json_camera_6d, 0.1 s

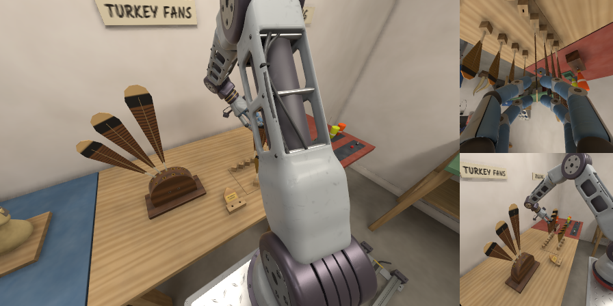R 121 -131 694, 69 62 37, 17 -64 75, 12, tips 19 -15 146, 18 14 147, -18 14 147, -18 -14 146. Base. Camera 590, 0 -76 -65
{"arm": {"position": [0.121, -0.131, 0.694], "rotation": [-0.698, 0.458, 0.550, 0.171, -0.639, 0.750], "gripper": 0.012, "thumb": [0.019, -0.015, 0.146], "index": [0.018, 0.014, 0.147], "middle": [-0.018, 0.014, 0.147], "ring": [-0.018, -0.014, 0.146]}, "base": [0.000, 0.000, 0.000]}

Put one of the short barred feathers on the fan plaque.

{"arm": {"position": [0.124, -0.128, 0.696], "rotation": [-0.699, 0.457, 0.550, 0.171, -0.640, 0.750], "gripper": 0.014, "thumb": [0.019, -0.015, 0.146], "index": [0.018, 0.015, 0.147], "middle": [-0.018, 0.015, 0.147], "ring": [-0.018, -0.015, 0.147]}, "base": [0.000, 0.000, 0.000]}
